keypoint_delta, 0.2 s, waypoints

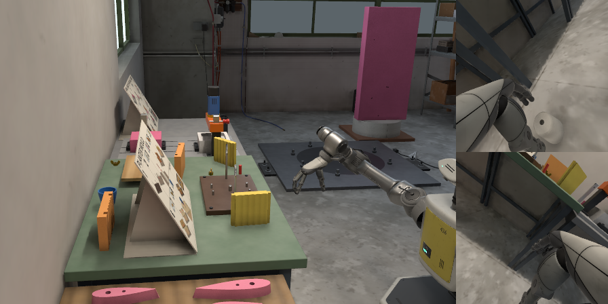R 368 791 1893, 0 100 0, -99 0 -13, 104, tips 9 -10 133, 25 112 135, 7 113 135, -11 113 131. L 384 1325 1012, 1 100 1, 89 0 -47, 83, tips 11 -2 134, 26 -100 135, 7 -101 135, -11 -43 72. Base. Camera 1448, 0 31 95, 100 -1 0

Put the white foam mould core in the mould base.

R500500500500500500500500500 L500511501496501500504501496t500500500r500500500 B500500500
